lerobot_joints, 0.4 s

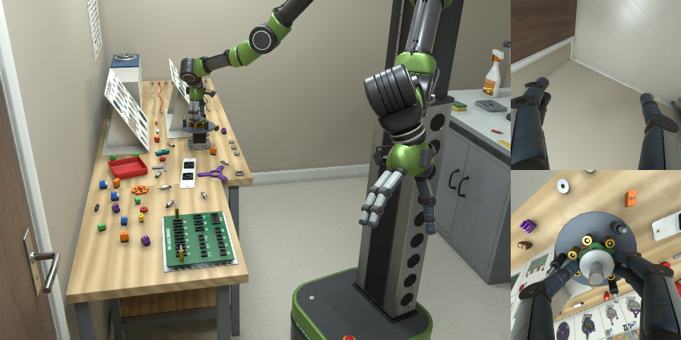R joints 44 35 37 -43 -74 -80, 437 -662 929, -1 -1 -100, 65 76 -2, 48, tips 0 -32 145, 12 32 147, -12 32 147. L joints 41 36 77 -30 -114 -46, 532 685 1185, 33 34 -88, -94 6 -33, 126, tips 0 75 145, 12 -74 147, -12 -74 147. Torso joints 843. Base. Camera 1101 1258 1654, -39 -81 -43, -90 43 1
{"right_j1.pos": 43.8, "right_j2.pos": 34.7, "right_j3.pos": 36.6, "right_j4.pos": -42.7, "right_j5.pos": -73.9, "right_j6.pos": -79.9, "right_grip.pos": 38, "right_thumb_x.pos": 0.0, "right_thumb_y.pos": -32.4, "right_thumb_z.pos": 145.2, "right_index_x.pos": 11.5, "right_index_y.pos": 32.3, "right_index_z.pos": 146.7, "right_middle_x.pos": -11.5, "right_middle_y.pos": 32.2, "right_middle_z.pos": 146.6, "left_j1.pos": 41.1, "left_j2.pos": 36.5, "left_j3.pos": 76.6, "left_j4.pos": -30.0, "left_j5.pos": -113.8, "left_j6.pos": -46.1, "left_grip.pos": 100, "left_thumb_x.pos": 0.0, "left_thumb_y.pos": 75.2, "left_thumb_z.pos": 145.4, "left_index_x.pos": 11.5, "left_index_y.pos": -74.1, "left_index_z.pos": 146.5, "left_middle_x.pos": -11.5, "left_middle_y.pos": -74.1, "left_middle_z.pos": 146.5, "t1.pos": 843.1, "forward.pos": 0.0, "left.pos": 0.0, "turn_left.pos": 0.0}

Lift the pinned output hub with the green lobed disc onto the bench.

{"right_j1.pos": 43.8, "right_j2.pos": 34.5, "right_j3.pos": 36.8, "right_j4.pos": -42.9, "right_j5.pos": -74.0, "right_j6.pos": -80.0, "right_grip.pos": 21, "right_thumb_x.pos": 0.0, "right_thumb_y.pos": -18.9, "right_thumb_z.pos": 142.3, "right_index_x.pos": 11.5, "right_index_y.pos": 30.1, "right_index_z.pos": 146.3, "right_middle_x.pos": -11.5, "right_middle_y.pos": 28.5, "right_middle_z.pos": 145.6, "left_j1.pos": 41.1, "left_j2.pos": 36.5, "left_j3.pos": 76.6, "left_j4.pos": -30.0, "left_j5.pos": -113.8, "left_j6.pos": -46.1, "left_grip.pos": 100, "left_thumb_x.pos": 0.0, "left_thumb_y.pos": 75.2, "left_thumb_z.pos": 145.4, "left_index_x.pos": 11.5, "left_index_y.pos": -74.1, "left_index_z.pos": 146.5, "left_middle_x.pos": -11.5, "left_middle_y.pos": -74.1, "left_middle_z.pos": 146.5, "t1.pos": 843.1, "forward.pos": 0.0, "left.pos": -0.1, "turn_left.pos": 0.0}
